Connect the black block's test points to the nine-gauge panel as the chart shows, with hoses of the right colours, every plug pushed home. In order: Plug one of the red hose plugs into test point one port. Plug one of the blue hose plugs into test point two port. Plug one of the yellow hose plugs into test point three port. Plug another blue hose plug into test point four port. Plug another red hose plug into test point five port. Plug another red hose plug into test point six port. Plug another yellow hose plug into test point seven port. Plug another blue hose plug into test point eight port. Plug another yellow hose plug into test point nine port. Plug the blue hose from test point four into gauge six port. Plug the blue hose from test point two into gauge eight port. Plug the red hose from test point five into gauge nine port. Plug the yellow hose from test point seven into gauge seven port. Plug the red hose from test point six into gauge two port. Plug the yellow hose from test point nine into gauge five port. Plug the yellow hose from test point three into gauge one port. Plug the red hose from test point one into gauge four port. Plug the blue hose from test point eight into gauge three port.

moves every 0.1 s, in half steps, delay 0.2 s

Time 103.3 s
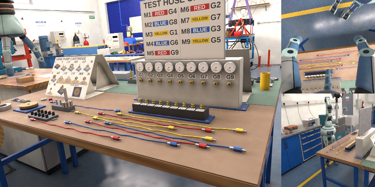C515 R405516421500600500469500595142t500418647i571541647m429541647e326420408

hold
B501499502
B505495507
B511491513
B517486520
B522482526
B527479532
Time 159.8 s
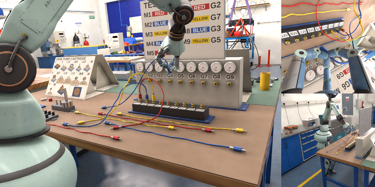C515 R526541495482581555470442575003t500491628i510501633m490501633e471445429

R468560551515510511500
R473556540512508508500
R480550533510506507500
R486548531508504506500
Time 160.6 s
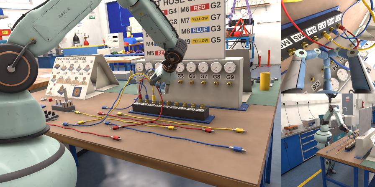C515 R518564512479569569484428568003t500491628i509501633m490501633e478458439

hold
hold
R500500500
hold
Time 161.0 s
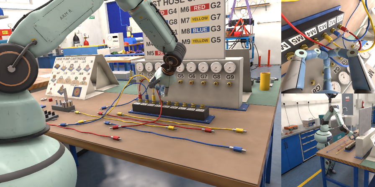C515 R518565513480569569484428568003t500491628i509501633m490501633e478459439

hold
hold
hold
hold
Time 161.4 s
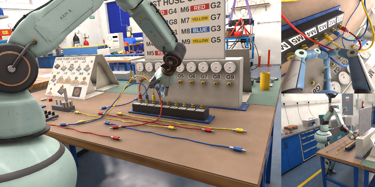C515 R518565513480570569484428568003t500491628i509501633m490501633e478459439

R501508498508500502500
R502516496517500501500
R501518498519500502500
R500514500515500500500
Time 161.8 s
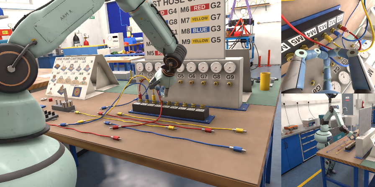C515 R518567513479565573485424563003t500491628i509501633m490501633e480461439

R502512501511500501500
R501508503
R501506503
R501506503
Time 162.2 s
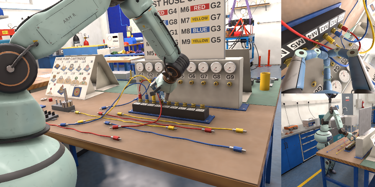C515 R518569513479559578485419557003t500491628i509501633m490501633e483464439

R501510503
R501510503
R500508500
hold
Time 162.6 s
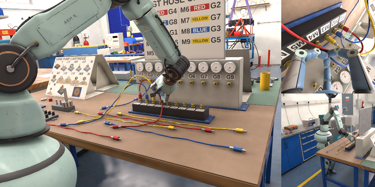C515 R518571513478559578485419557003t500491628i509501633m490501633e484466440

hold
hold
hold
hold
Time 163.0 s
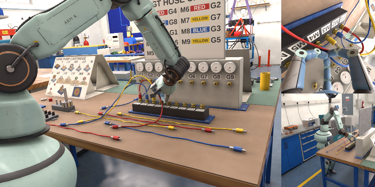C515 R518571513479559578485419557003t500491628i509501633m490502633e484466440

hold
R501508503
R501514503
R499518502
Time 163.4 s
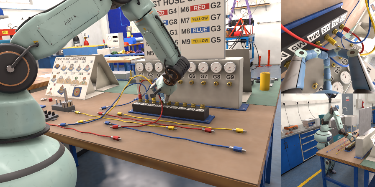C515 R518571514479559578485419557003t500491628i510502633m490502633e484466440

R499522502
R500524500500500500500i487496492m512496492
R500522500t500500501
R499522502
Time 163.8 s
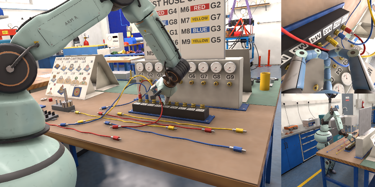C515 R518573513479558578485419556003t500492628i510504633m490504633e485468440

R498518504
R498508504
R498500504
R499500502
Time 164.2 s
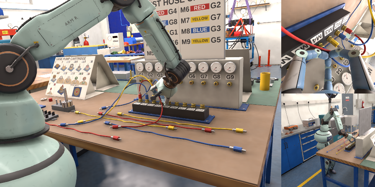C515 R518573513479558578485419556004t500492628i510505633m490505633e485467440

hold
Rm513495492
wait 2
Rt500498501i492498494m508498494
Rt500494503i500503497m500503497
Rt500491504i506506499m494506499
Rt500491504i507507499m493507499
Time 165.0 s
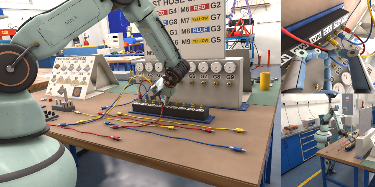C515 R518573513479559578485419557003t500491629i510503633m491503634e484467440

Rt500491505i507506501
R499500502t500497501i503502500
Ri501500500m499500500
Rt500501499
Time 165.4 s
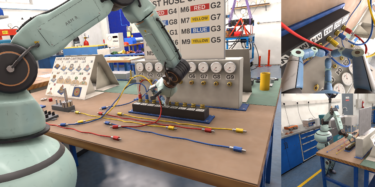C515 R518573513479559578485419557021t500481633i516510632m484509632e484467440

Rt500501500
R502498496
R507488479
R515476458498500499500
